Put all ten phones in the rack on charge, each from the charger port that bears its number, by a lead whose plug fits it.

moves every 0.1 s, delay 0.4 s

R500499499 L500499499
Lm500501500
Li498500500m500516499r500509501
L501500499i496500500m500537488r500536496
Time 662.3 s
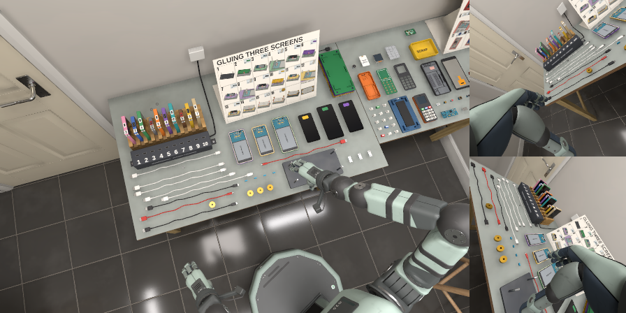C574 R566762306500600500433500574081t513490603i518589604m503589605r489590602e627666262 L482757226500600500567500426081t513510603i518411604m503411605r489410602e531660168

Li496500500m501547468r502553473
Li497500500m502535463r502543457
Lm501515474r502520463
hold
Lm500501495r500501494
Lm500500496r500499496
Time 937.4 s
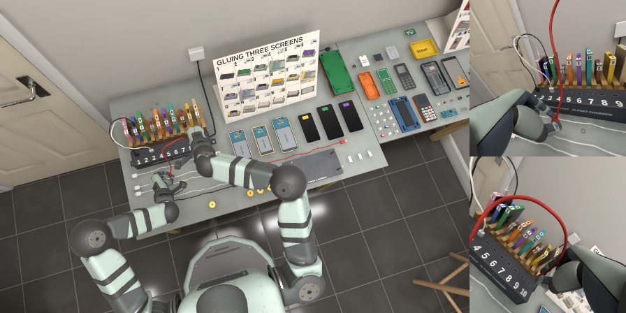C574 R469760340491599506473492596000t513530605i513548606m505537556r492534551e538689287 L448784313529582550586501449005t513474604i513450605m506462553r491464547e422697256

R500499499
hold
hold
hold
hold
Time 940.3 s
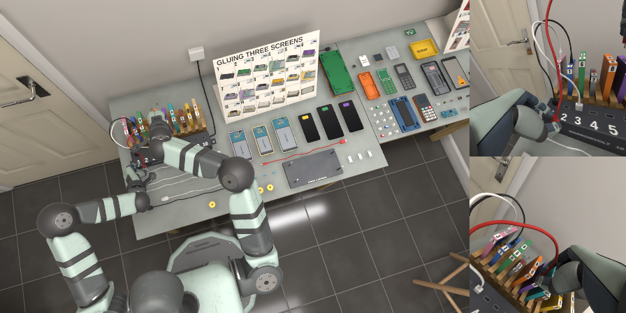C574 R438757350490599506473492596000t513530604i513547605m505537556r492534551e507690292 L420787320529579554588500453005t513474604i513450605m506462553r491464547e396699264

R497500502
R494499504499500501500
R490500507499500503500
R488501509498500504500
R487502511498500504500 Lt501490497i501508498
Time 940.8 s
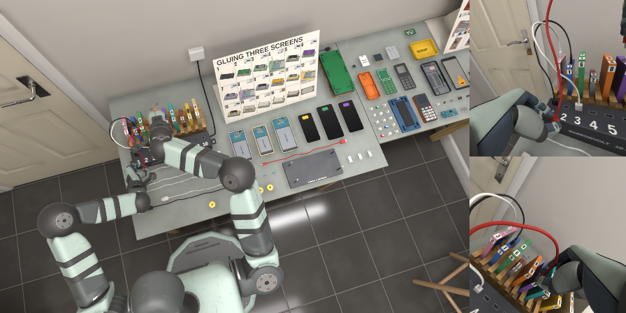C574 R438757350490599506473491596000t513530604i513547605m505537556r492534551e508690292 L421786320529579554588501453005t513474604i513450605m506462553r491464547e396699264

R487502513498500504500
R488503513498500503500
R491505512498500503500
R492509511
R494513511
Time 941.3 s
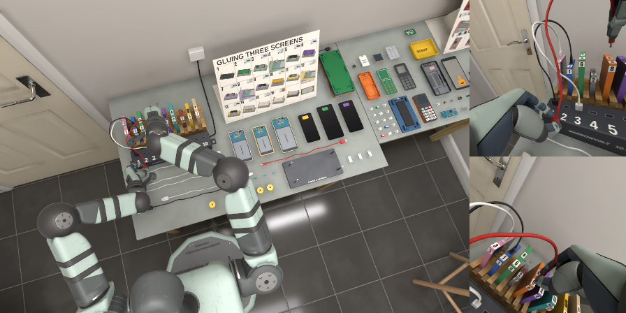C574 R433757354486599503473493596000t513530604i513547605m505537556r492534551e503693293 L421786320529579554588501453005t513474604i513450605m506462553r491464547e396699264

R497515508
R499516504
R500517502
R500516500
R501513499
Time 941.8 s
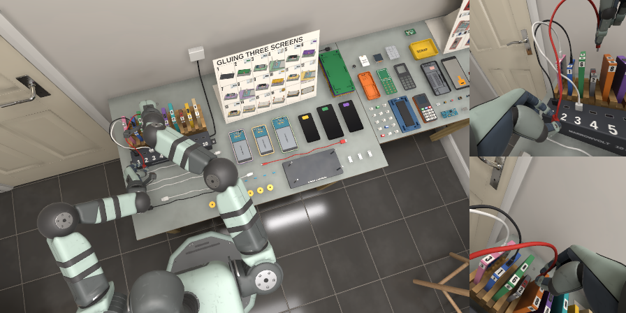C574 R427761361482598500474495596000t513530604i513547605m505537556r492534551e496701294 L421786320529579554588501453005t513473604i513449606m506462553r491464547e396699264

R501510499
hold
R501501499
hold
hold
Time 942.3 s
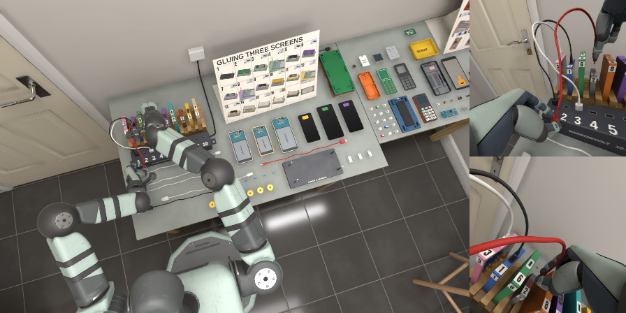C574 R427770363482598501474494596000t513530604i513547605m505537556r492534551e495707296 L421786320529579554588501453005t513473604i513449606m506462553r491464547e396699264

R501501498
R501503498
R501505498
R502505499
R502504499
R502503498
R501502498
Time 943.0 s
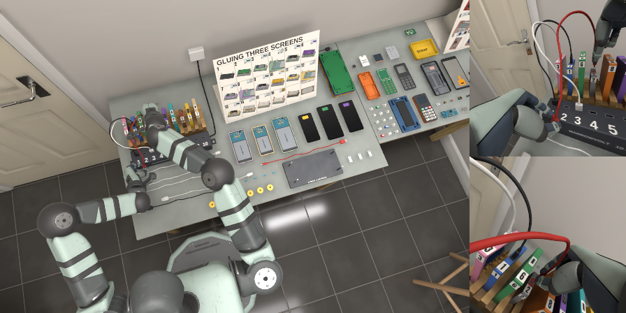C574 R427772363482598501474494596000t513530604i513547605m505537556r492534551e495707296 L421786320529579554588501453005t513473604i513449606m506462553r491464547e396699264

R501501499
hold
hold
hold
hold
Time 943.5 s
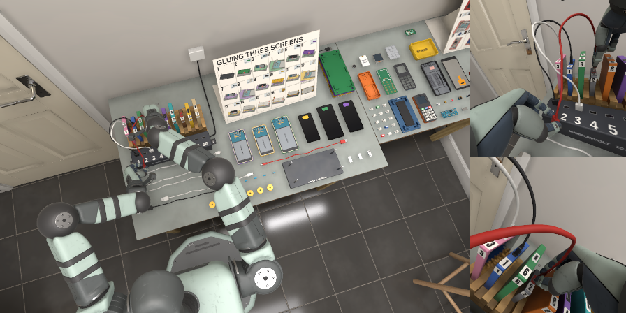C574 R427774362482598501474494596000t513530604i513547605m505537556r492534551e495708297 L421786320529579554588501453005t513473604i513449606m506462553r491464547e396699264

R500500498
R500500499500501500500 Li502510497
R500499499
hold
R500500498
hold
R501501498
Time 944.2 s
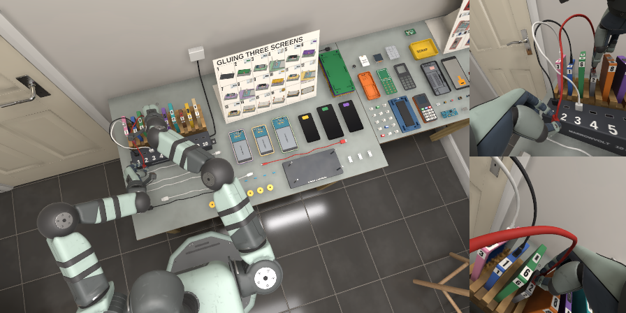C574 R427775363482598501475495597000t513530604i513547605m505537556r492534551e495709296 L421786320529579554588501453005t513473604i513450606m506462553r491464547e396699264

hold
hold
R501501498
hold
R501501499
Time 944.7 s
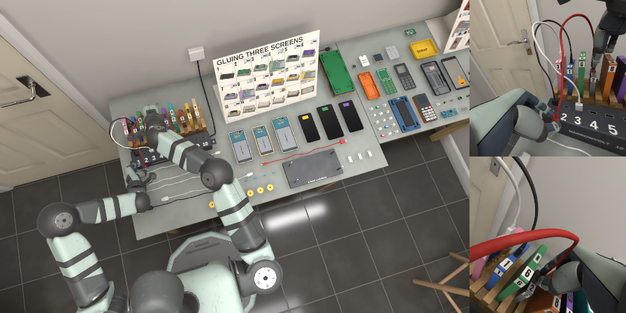C574 R426775362482598501475494597000t513530604i513547605m505537556r492534551e494709296 L421786320529579554588501453005t513473604i514450606m506462553r491464547e396699264

R502501499
hold
R501499499
Rt499505499i501494498
hold
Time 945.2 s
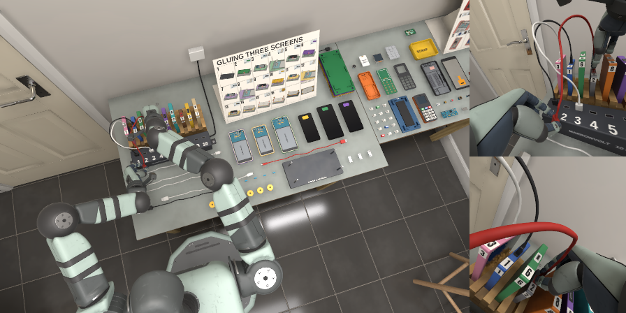C574 R426775362482598501474494597000t513530604i513547605m505537556r492534551e494709296 L421786320529579554588501453005t513473604i514450606m506462553r491464547e396699264

Rt500505499
hold
hold
Ri501495499
hold
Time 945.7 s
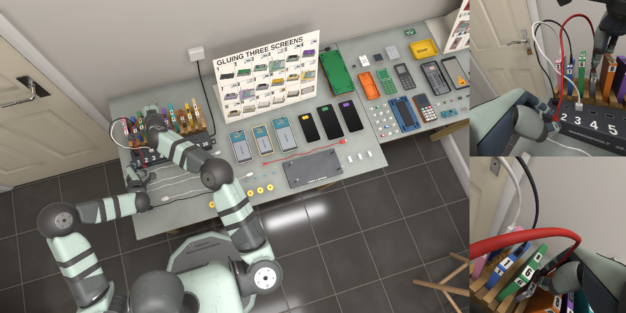C574 R426775362482598501475495597000t512530605i514547605m505537556r492534551e494709296 L421786320529579554588501453005t513473604i514450606m506462553r491464547e396699264

hold
R501501499
hold
Lt501492498
Rt501506498i500494497
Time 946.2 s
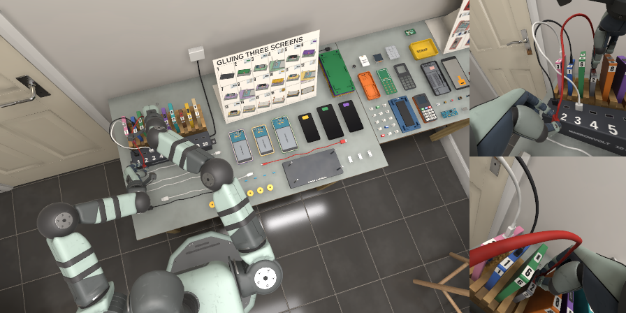C574 R426775362482598501475495597000t512530605i514547606m505537556r492534551e494709296 L421786320529579554588501453005t513473604i514450606m506462553r491464547e396699264

Rt502507498i501493497m500500499r500501499
Rt502508498i501492497r500501498
Rt501507498i501493498m500500498
Rt501508497i501492497
Rt501509497i501491497m500500498r500500499
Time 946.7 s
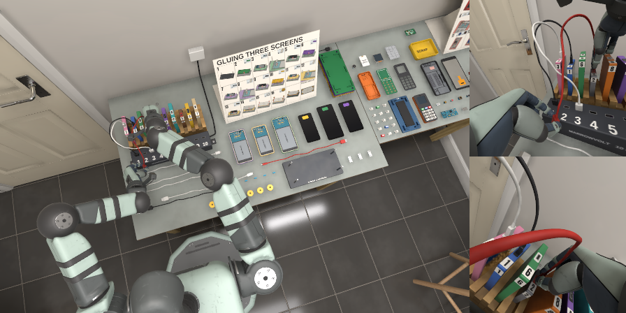C574 R426776362482598501475494597000t512530605i513547605m505537556r492534551e494709296 L421786320529579554588501453005t513474604i514450606m506462553r491464547e396699264

Rr500501499
R501501499501500498500t501506498i501494498
R501501498501500496500
R500501498502500495500t501508498i501493497m500500501r500499500
R500500499502500495500t501509498i501492497
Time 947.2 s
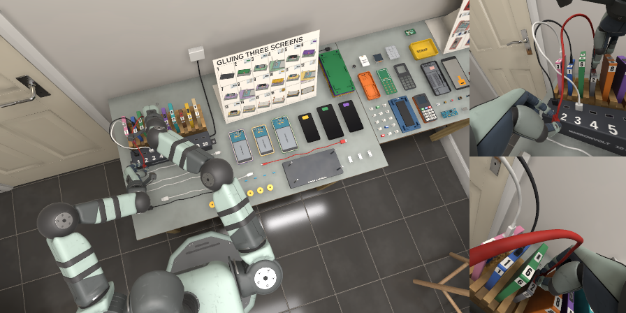C574 R426776362482598501475495597000t513530604i513547605m505537554r492536548e494709296 L421786320529579554588501453005t513474604i514450606m506462553r491464547e396699264

R500500499501500495500t501510497i501491497m500500499
R501501499501500496500r500501499
R500501498502500496500
R501501498502500495500i502490496m500501499
R501501499501500495500
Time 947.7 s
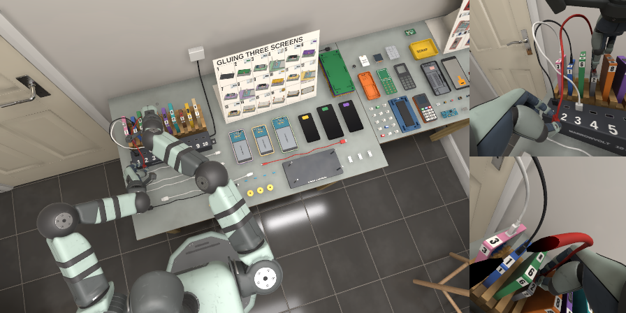C574 R426776362489599503474494596000t513530605i514547605m505537554r492535548e491710295 L421786320529579554588501453005t513474604i514450606m506462553r491464547e396699264

R501501499501500495500
R500501499501500495500
R501501498501500495500
R501501498502500496500
R501501498502500496500
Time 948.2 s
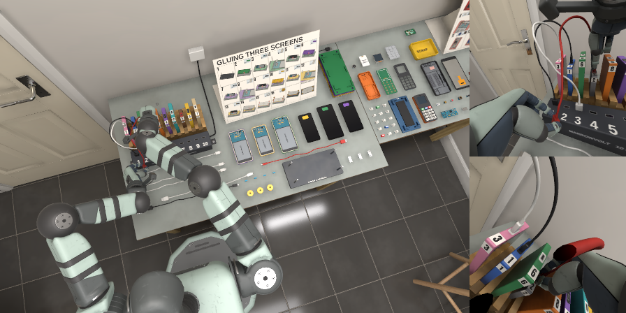C574 R426776362497600505473494596000t513530604i514546605m505538552r492536547e486711292 L421786320529579554588501453005t513474604i514450606m506462553r491464547e396699264

R502501499501500495500
R501501499501500495500
hold
hold
hold
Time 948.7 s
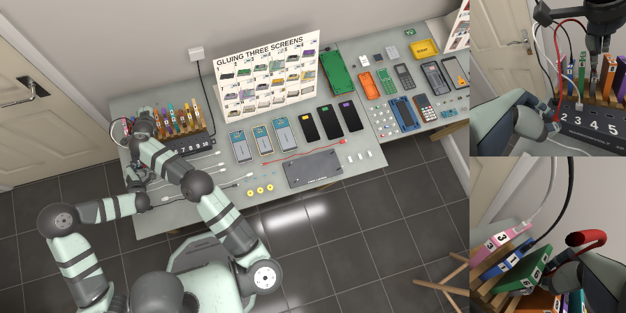C574 R426776362505600508473494596000t513530604i514546605m505538552r492536547e481713289 L421786320529579554588501453005t513474604i514450606m506462553r491464547e396699264

hold
hold
Rt502511497
R503501498t503515495i502486495
R504501499t503516494i502486494
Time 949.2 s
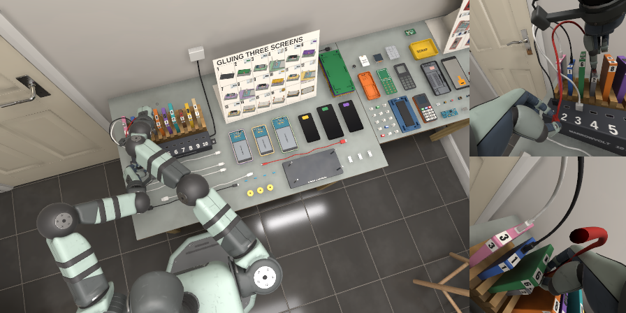C574 R426776362508599509473494596000t513530604i514546605m505538552r492536547e477716287 L421786320529579554588501453005t513474604i514450606m506462553r491464547e396699264

hold
R504501499i503485493
hold
hold
Rt500506498i496497499
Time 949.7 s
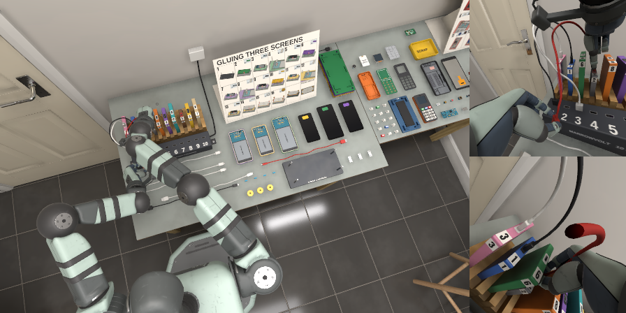C574 R426776362509599509473494596000t513531604i514546605m505538552r492536547e478716287 L421786320529579554588501453005t513474604i514450606m506462553r491464547e396699264

R502500499
Rt500492503i494507503m500498510r500497509
R503499499i498503502
Ri499501502
Rt502502499i499501500r500500502 Lt502491498
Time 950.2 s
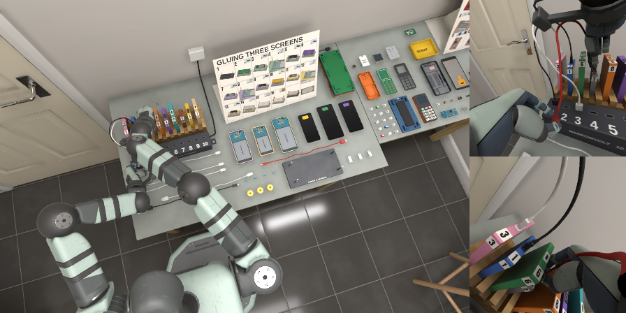C574 R426777362509599509473494596000t512538602i518540603m505538553r492536547e478715288 L421786320529579554588501453005t513474604i514450606m506462553r491464547e396699264

R504499500t501510497i500495498m500501501r500501499
Rt502516495i502490495m500501498r500500497
Rt503520494i503486494m500500497
R501501498t502517495i501489495r500500498
R501503498t503512497i500494497m500500497r500500498
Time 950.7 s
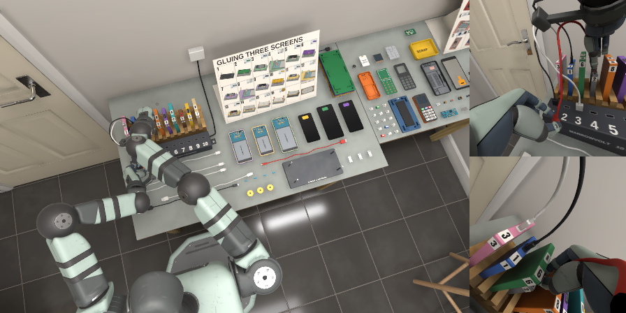C574 R426776362508599509473494596000t512531604i514541605m506535561r492533556e478715288 L421786320529579554588501453005t514474604i514450606m506462553r491464547e396699264

R502505498t504511498i500495498r500500498
R502505498t505512497i500494497m500500497r500500498
R503505499t505514496i501491496m500500497r500500498
R503505499t505516495i502489495r500500498
R503506499t505518494i502488494m500500498r500501498
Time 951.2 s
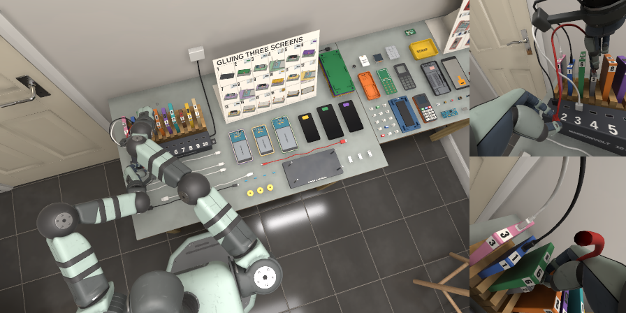C574 R426777362508599509473493596000t509535605i515539604m506536557r492534552e478716288 L421786320529579554588501453005t514474604i514450606m506462553r491464547e396699264

Rt506519494i502487494m500500498r500501498
R502506499t507518493i502487493
R502506498m500501498r500501499
R502507498t507519493i502487493
Rr500501499
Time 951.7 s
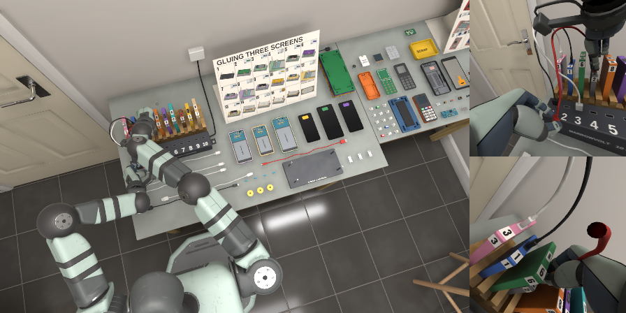C574 R426778362508599510473493596000t507538604i516537603m506537555r492535548e478716288 L421786320529579554588501453005t514474604i514450606m506462553r491464547e396699264

hold
R501507499m500499499
hold
R501507498
hold
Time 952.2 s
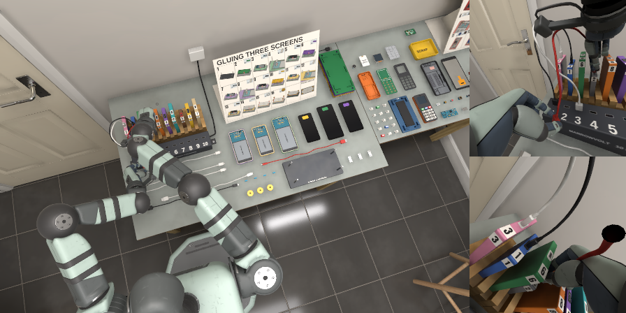C574 R426778362508599510473493596000t506539604i516534602m506539553r492536547e478716288 L421786320529579554588501453005t514474604i514450606m506462553r491464547e396699264

hold
hold
hold
R500500498t508516494i502490495 Lt500491498
R500499498t507514495i501492496
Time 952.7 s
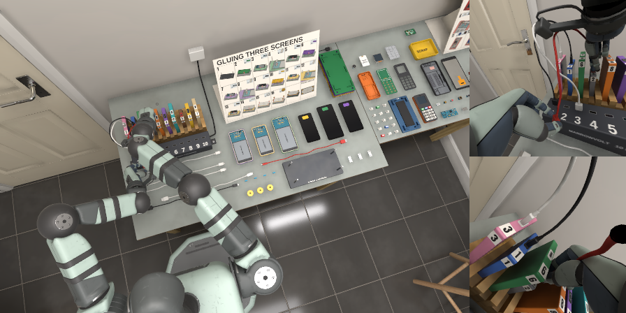C574 R427779363508599510473493596000t506539604i516534602m506539554r492536547e478717288 L421786320529579554588501453005t514474604i514450606m506462553r491464547e396699264

R500495498t507513496i501493497
R500490498t507512497i501494497
R500484497499499501500t507511497i501495498
R501481497499499503500t506508498i500498499m500499500
R503479497498499504500t506507499i500499500m500499501r500500502
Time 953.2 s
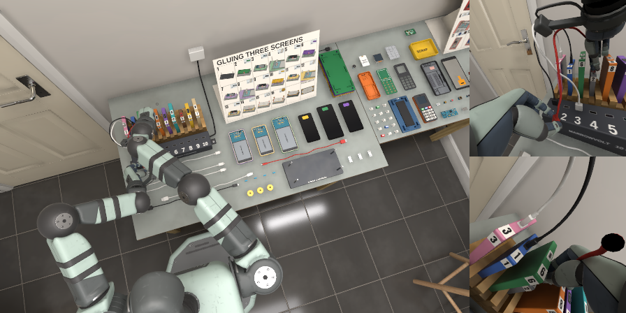C574 R426778363509599509473493596000t506539604i516534602m505539553r492536547e478717288 L421786320529579554588501453005t514474605i514450606m506462553r491464547e396699264

R504479497498499505500m500498502r500499503
R504481497498499505500m500498502
R504483497498500504500m500499502
R503487497498500503500m500499502r500500501
R503490497
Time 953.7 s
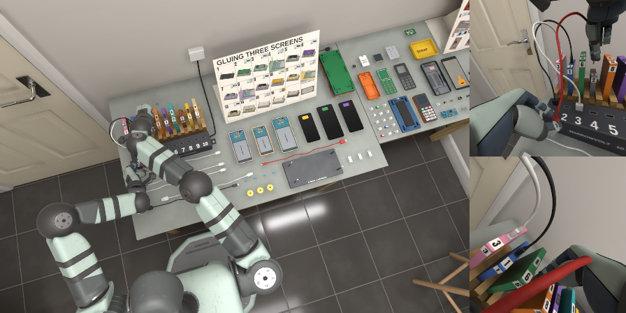C574 R426769362504600507471495596000t506538604i515535603m505538554r492536549e482709288 L421786320529579554588501453005t514474605i514450606m506462553r491464547e396699264

R502494497500499501500m500499502
hold
hold
hold
hold
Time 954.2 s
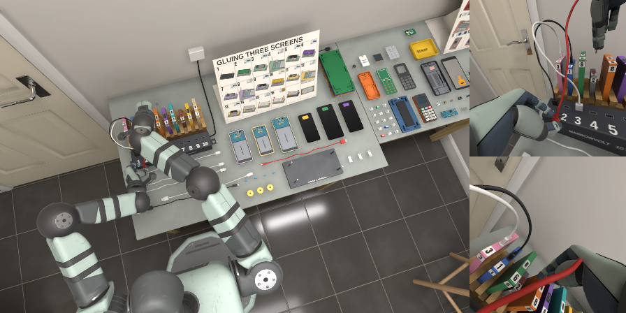C574 R427763361499600504471495596000t506538604i515535603m505538555r492535550e486704289 L421786320529579554588501453005t514474605i514450606m506462553r491464547e396699264

hold
R502500498
hold
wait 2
R505498496 L501497498499501501500
R509497493499501501500 L500495496498503502500
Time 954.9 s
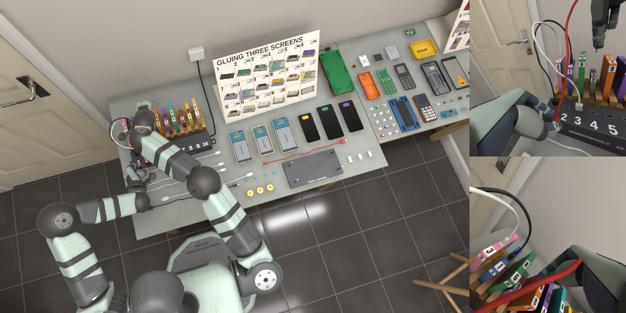C574 R427763361499600504471495595000t506538604i515535603m505538555r492535550e486704289 L421786320529579554588501453005t514474605i514450606m506462553r491464547e396699264

R514495489 L500491494496505503500
R518493485499500501500 L500489492495506503500
R521494482498500501500 L501487490494507504500
R522495481497500501500 L501487490494508504500
R521497480498500502500 L501486490493509505500
R520498480498500502500 L501485491493509505500
